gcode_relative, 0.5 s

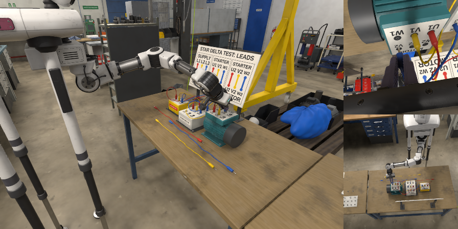R 764 -423 209, 66 10 -74, -13 99 1, 11. Base. Camera 96 -963 610, 49 74 -47, 83 -55 -1

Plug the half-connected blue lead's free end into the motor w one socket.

G91 G1 X-0.4 Y1.1 Z-3.8 A0.0 B0.0 C0.0 S0.4
